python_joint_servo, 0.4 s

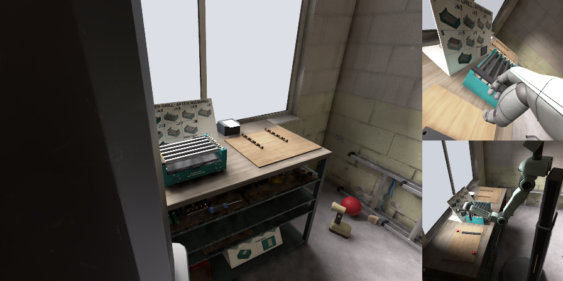R joints -19 21 92 -40 -108 76, 621 50 156, 1 -1 -100, 31 -95 1, 38, tips 20 28 149, 31 85 150, 8 85 150, -14 48 79. Torso joints 697. Base. Camera -275 -129 633, 88 -16 -44, -18 -98 -1
arm.servo_j([-0.323, 0.363, 1.612, -0.694, -1.888, 1.323])
arm.gripper.move(0.038)
arm.move_thumb(0.020, 0.028, 0.149)
arm.move_index(0.031, 0.085, 0.150)
arm.move_middle(0.008, 0.085, 0.150)
arm.move_ring(-0.014, 0.048, 0.079)
torso.move(0.697)
base.move(0.000, 0.000, 0.000)

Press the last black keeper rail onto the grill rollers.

arm.servo_j([-0.444, 0.332, 1.529, -0.674, -1.857, 1.464])
arm.move_thumb(0.019, 0.027, 0.149)
arm.move_ring(-0.014, 0.049, 0.079)
